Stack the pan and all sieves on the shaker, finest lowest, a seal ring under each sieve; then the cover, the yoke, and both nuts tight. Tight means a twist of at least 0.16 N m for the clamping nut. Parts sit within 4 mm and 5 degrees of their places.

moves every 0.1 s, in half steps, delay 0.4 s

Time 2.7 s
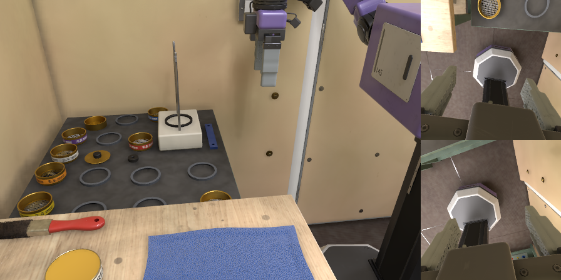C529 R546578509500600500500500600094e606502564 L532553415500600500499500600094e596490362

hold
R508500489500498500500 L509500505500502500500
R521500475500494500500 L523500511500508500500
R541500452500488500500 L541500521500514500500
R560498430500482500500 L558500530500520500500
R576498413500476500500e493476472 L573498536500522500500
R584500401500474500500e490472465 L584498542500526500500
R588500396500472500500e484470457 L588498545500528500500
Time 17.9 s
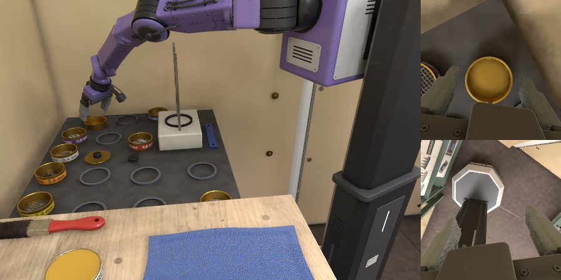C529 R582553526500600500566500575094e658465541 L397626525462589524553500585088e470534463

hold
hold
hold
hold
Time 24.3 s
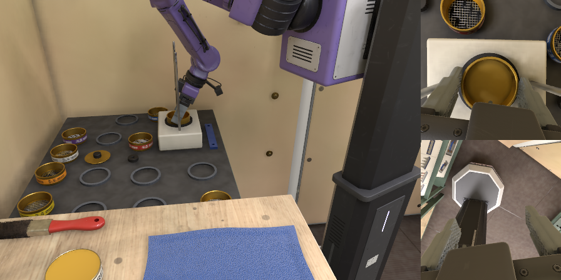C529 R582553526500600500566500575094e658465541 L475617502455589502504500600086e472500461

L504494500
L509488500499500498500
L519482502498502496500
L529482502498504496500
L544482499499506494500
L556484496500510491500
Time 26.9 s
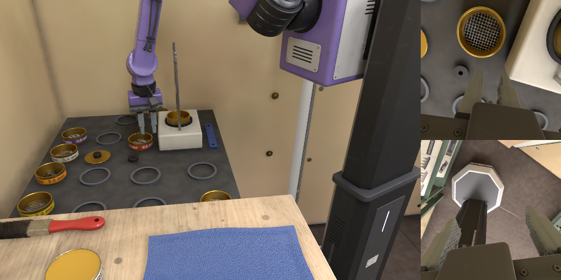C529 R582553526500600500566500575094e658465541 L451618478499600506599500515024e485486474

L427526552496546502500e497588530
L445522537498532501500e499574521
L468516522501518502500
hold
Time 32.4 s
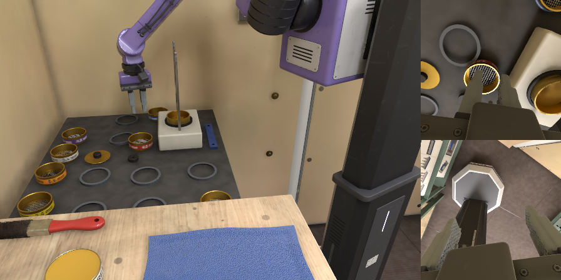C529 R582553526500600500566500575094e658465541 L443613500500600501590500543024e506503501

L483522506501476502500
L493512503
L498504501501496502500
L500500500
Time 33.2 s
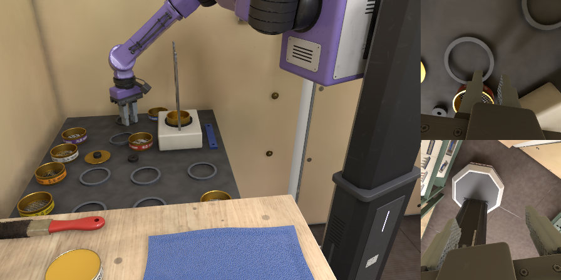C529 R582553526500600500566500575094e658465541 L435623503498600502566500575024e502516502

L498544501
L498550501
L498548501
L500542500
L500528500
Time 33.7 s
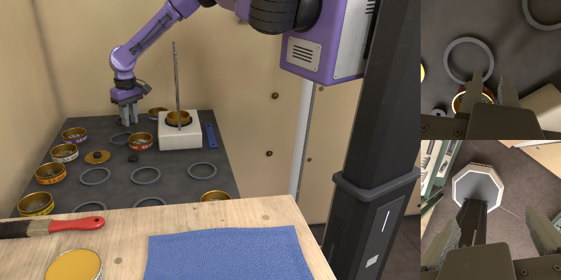C529 R582553526500600500566500575094e658465541 L435626503498600502566500575024e501519502

hold
hold
hold
hold
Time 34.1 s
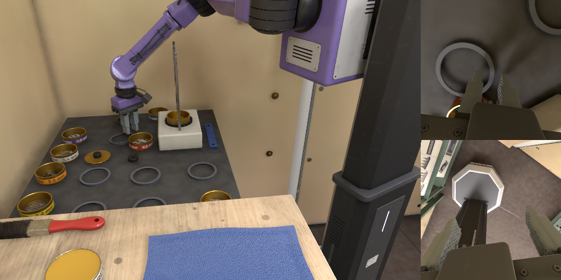C529 R582553526500600500566500575094e658465541 L435633503498600501566500575024e500524501

L500500500500500500476
hold
hold
hold
hold
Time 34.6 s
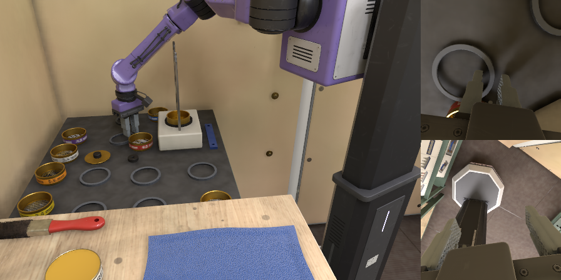C529 R582553526500600500566500575094e658465541 L435634503498600502566500575024e500525501

hold
L498492501
L495484504
L491478509500502500500
L491474513
L496470515
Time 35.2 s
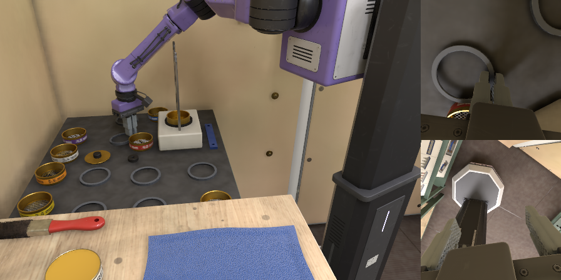C529 R582553526500600500566500575094e658465541 L435634503498600502566500575008e500525501

L504464514500498500500
L523452511499494498500e523454511
L545438507498490496500e543444520
L575424504496486495500e567424526
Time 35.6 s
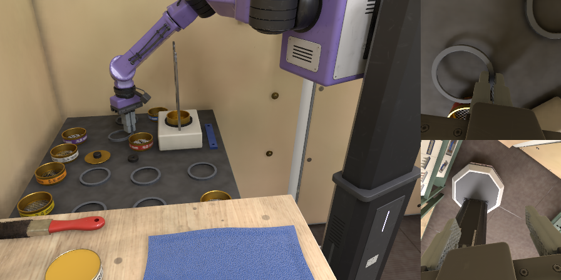C529 R582553526500600500566500575094e658465541 L434630505498600502567500574008e500523501

L597416498496484495500e582410523
L614414493496484497500e581384508
L622420486499486498500e573370490
L623432484500492500500e559366470
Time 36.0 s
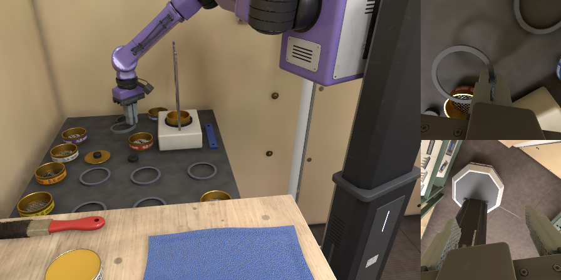C529 R582553526500600500566500575094e658465541 L439622507499600501564500577008e506515504

L618448482502498504500e546374456
L602466487503504505500e531396454
L586480495504508505500e517418457
L573494505505510506500e504440463
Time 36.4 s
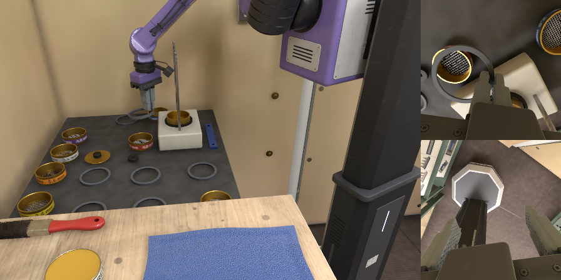C529 R583553526500600500566500575094e658465541 L457609505499600501557500582008e518496504

L567506515508512507500
L563520525509514509500
L560530529509514509500
L546534527506512508500
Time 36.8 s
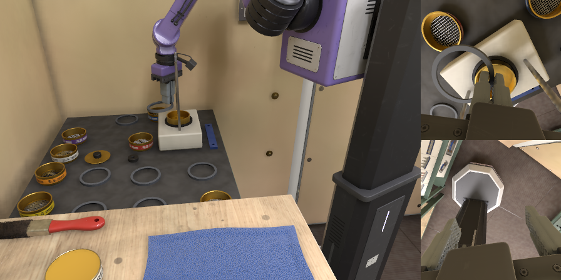C529 R583553526500600500566500575094e658465541 L472604504496600503560500580008e522481497

L534536519505508506500
L517526512
hold
hold
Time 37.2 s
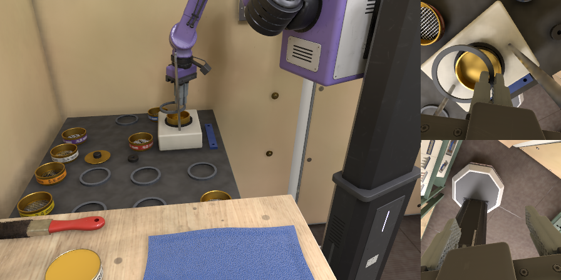C529 R582553526500600500566500575094e658465541 L481608508491599508565500576008e521478494

hold
hold
L500502500
L499506498
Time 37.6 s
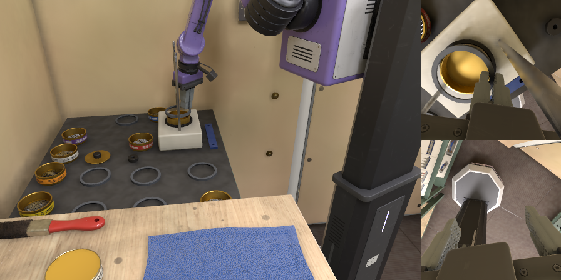C529 R582553526500600500566500575094e658465541 L483612509490599509567500574008e517479494

L499510498
L499514498
L500514500
L500516500
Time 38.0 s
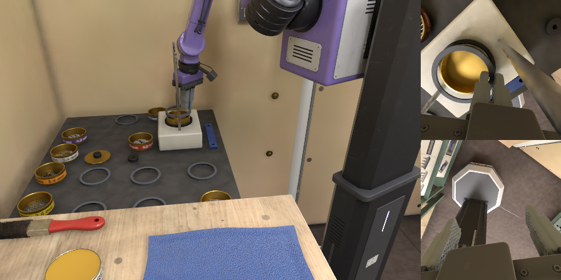C529 R583553526500600500566500575094e658465541 L483612510490599509567500574008e517479494

L500512500
L502510499
L500506500
hold
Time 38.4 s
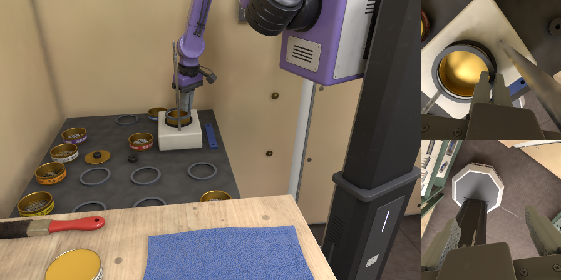C529 R582553526500600500566500575094e658465541 L483614509490599509567500574008e514480494

L500502500500500500510
L500500500500500500509
L500500500
hold
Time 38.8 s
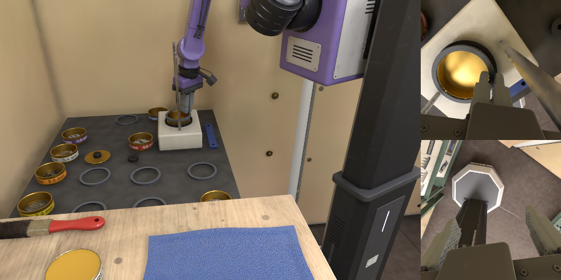C529 R582553526500600500566500575094e658465541 L483615509489599509567500574008e512481493

hold
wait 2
Le509502505
Le519504511
L502496499
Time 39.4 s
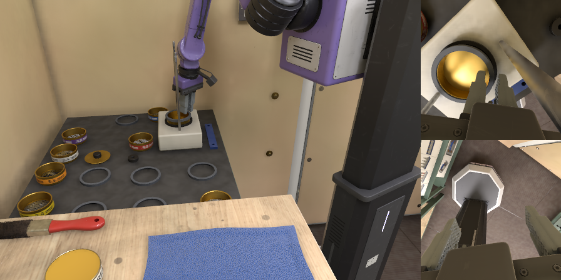C529 R582553526500600500566500575094e658465541 L483615509489599509567500574017e512481493

L504488498500498500500
L510480493499492498500
L516474486499486498500e533480495
L528474471499472498500e530474488
L539476453500458500500e525468482
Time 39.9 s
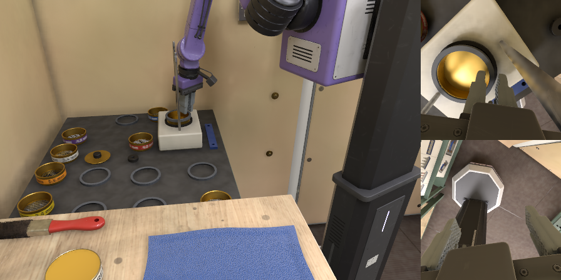C529 R582553526500600500566500575094e658465541 L483615509489599509567500574017e515481495

L546486429500442500500e534476493
L546500410500432500500e544494508
L534514395501424502500e547516524
L518524388501418506500e538534533
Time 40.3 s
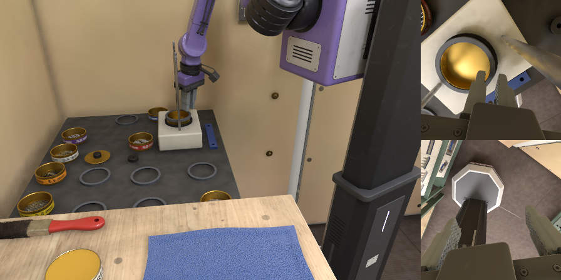C529 R582553526500600500566500575094e658465541 L486612507489599508560500580017e520477493

L499528385501414511500e514544533
L481528390501414515500e488546530
L470528395500416518500e467546524
L462526401496422520500e460546519
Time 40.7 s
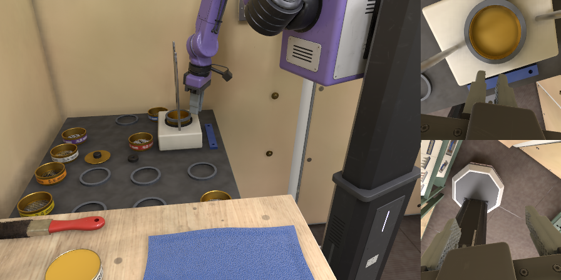C529 R583553526500600500566500575094e658465541 L493611493487599504527500596017e527478496

L465524417494434516500e466544516
L472520436493450514500e476538514
L480514458495466509500e485528511
Le494518507
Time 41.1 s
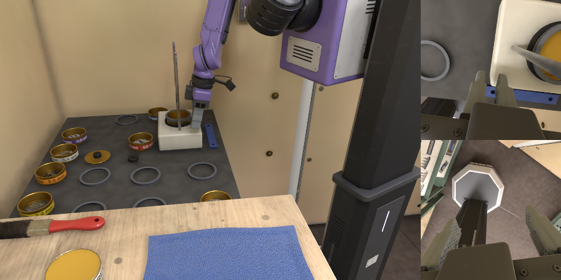C529 R582553526500600500566500575094e658465541 L490616476479598496480500598017e524485500

hold
hold
hold
hold
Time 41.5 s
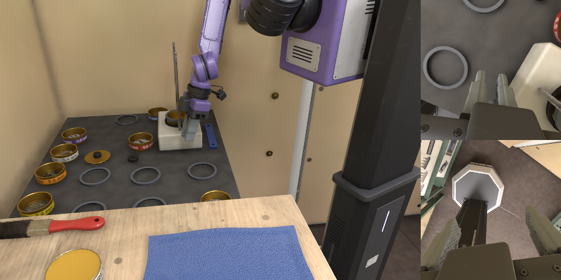C529 R582553526500600500566500575094e658465541 L486619466475596487454500589017e520490502

Le491496495
Le476490487
Le462484480
Le455482475
Le451482472
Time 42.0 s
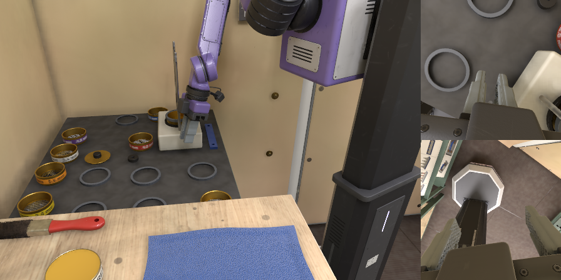C529 R582553526500600500566500575094e658465541 L485619465475596486453500588017e520491502

Le452484469
Le451484468
Le457486470
hold
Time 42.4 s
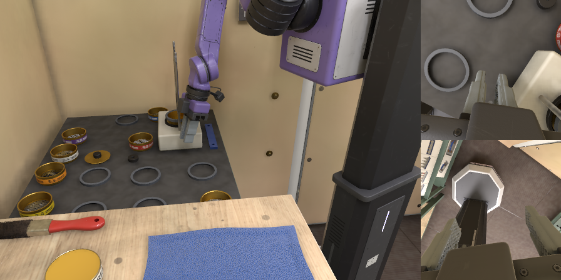C529 R582553526500600500566500575094e658465541 L485619465475596486453500588017e514488499

hold
hold
L500500500
hold
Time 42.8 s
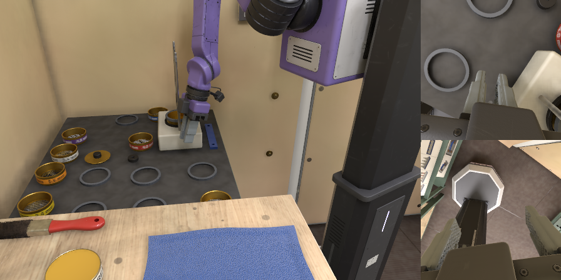C529 R582553526500600500566500575094e658465541 L485619465475596486453500588017e507486494

hold
L497500495499492503500
L496504486498482505500
L494514474495464509500
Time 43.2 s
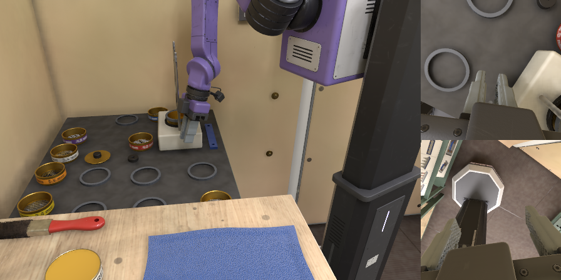C529 R582553526500600500566500575094e658465541 L485619465475596486453500588017e506486494

L495528461492448511500
L499534443490432511500
L504534429489422510540
L512528417489416510540
L518524412490414507540
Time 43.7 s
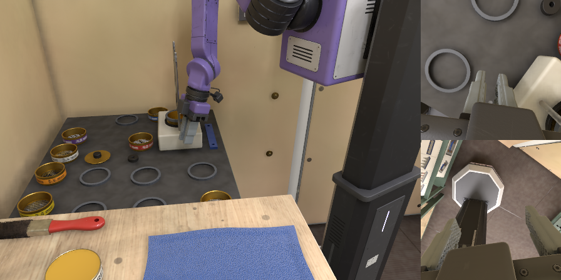C529 R582553526500600500566500575094e658465541 L485620463474595482443500582017e507489496

L523516407489414505531
L527512408490414502500
L531506408490414502500
L538504407492414502500
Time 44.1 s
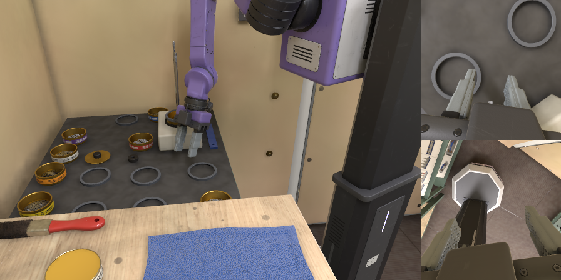C529 R582553526500600500566500575094e658465541 L485625454478592468418500557057e505495498

L544500406496412500500
L551494403497414499500
L557488400503416501500
L562482402506420504500
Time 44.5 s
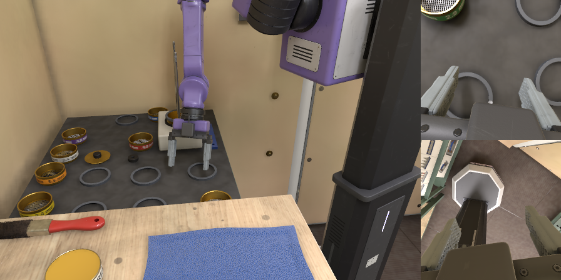C529 R582553526500600500566500575094e658465541 L490628437497590456400500507088e494501493

L565480409512432506500
L567482422512444507500
L560490440512462507500
L549498459510474506500
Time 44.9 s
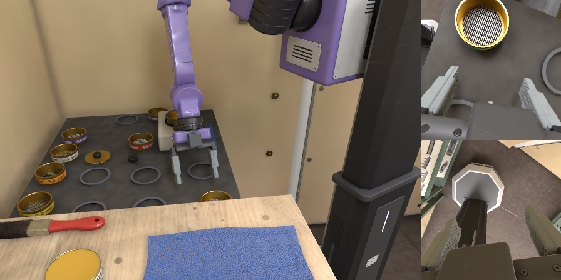C529 R582553526500600500566500575094e658465541 L497627422517589458408499461088e477499472

L530502479
L515500490
L505500497500498500500
hold
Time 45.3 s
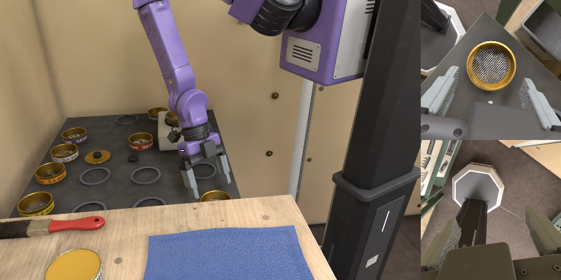C529 R582553526500600500566500575094e658465541 L506624410524593471424499435088e470493438

L500500500
hold
L496504500
L488514499
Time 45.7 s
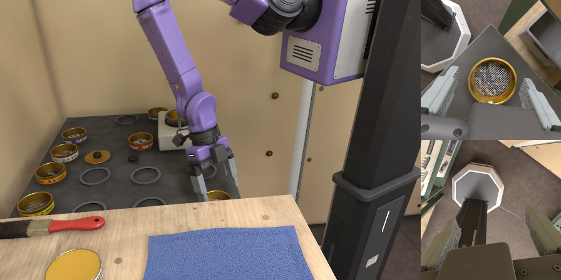C529 R582553526500600500566500575094e658465541 L509624408524593474427500432088e471493433

L486524498
L488532497
L493536499
L497536499
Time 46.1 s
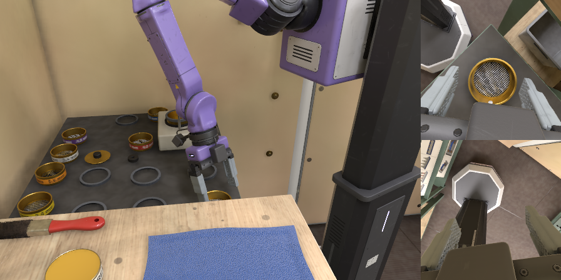C529 R582553526500600500566500575094e658465541 L509624408524593474427500432088e470494433

L500528500
L500516500
hold
hold
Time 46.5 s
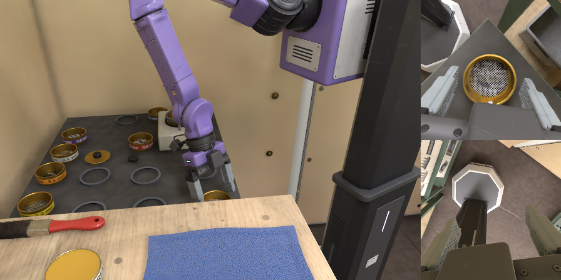C529 R582553526500600500566500575094e658465541 L507629407524593474427500432088e469499432

hold
L500500500500500500478
hold
hold
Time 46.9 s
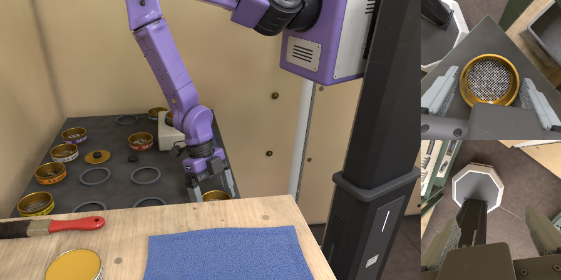C529 R582553526500600500566500575094e658465541 L507632407524593474427500432088e468501431

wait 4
Le503498483
Le506496471
Le508494456
Le510494451
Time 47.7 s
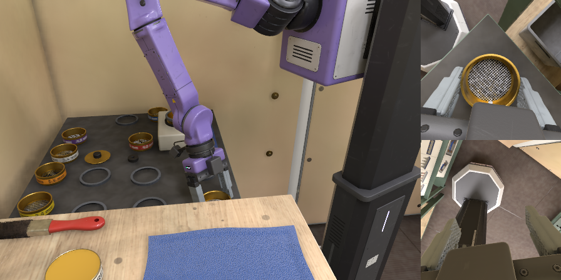C529 R582553526500600500566500575094e658465541 L507632407524593473427500432076e468501431

L500494504499502498500
L498478514496506495500e504478518
L491464533489516490500e499470582
L485456558482528484500
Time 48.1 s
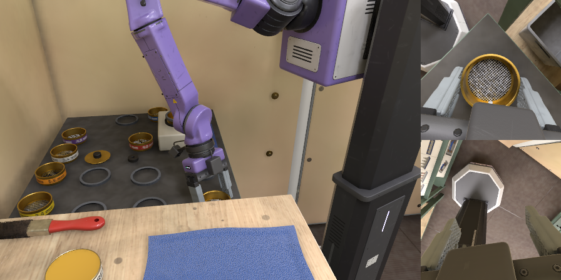C529 R582553526500600500566500575094e658465541 L507632407524593474427500432076e469501426

L485460585474542482500
L489464607470554479500
L494468622469564481500
L495466629471570485500e530502629
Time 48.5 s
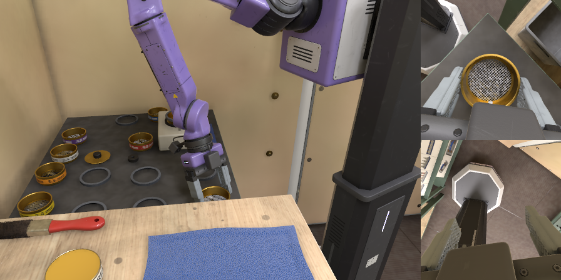C529 R582553526500600500566500575094e658465541 L505628411526591468423499437076e469497434

L495466633478576491500e547500637
L492464637482580495500e562494636
L492462641488582499500
L490460642494586501500
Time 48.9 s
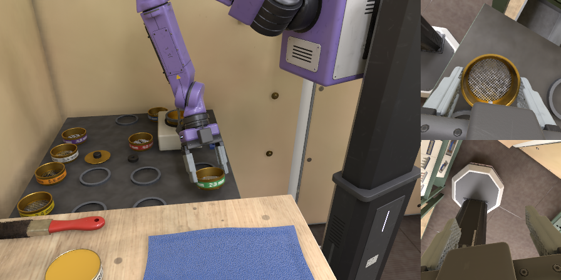C529 R582553526500600500566500575094e658465541 L503622429520581445406499465076e472496457

L486458639500588500500
L485458636505590497500
L481460633513588494500
L479462629517588490500e570442522
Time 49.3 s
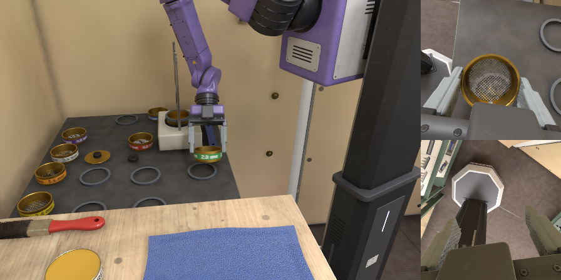C529 R582553526500600500566500575094e658465541 L501616451494576436400499509076e483494477

L477464624520586486500
L472466617522586481500
L467470613521584475500
L457474606521584470500
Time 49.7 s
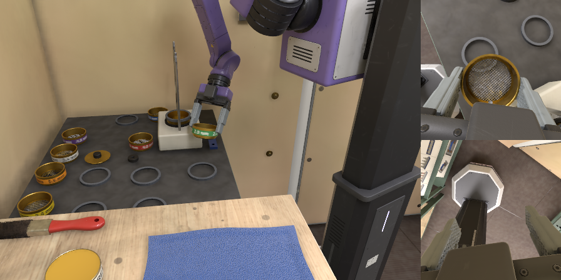C529 R582553526500600500566500575094e658465541 L499610472467580449416500555076e495486486

L446480596517580470500
L436490584511578473500
L428500563507570481500
L425512538503560492500
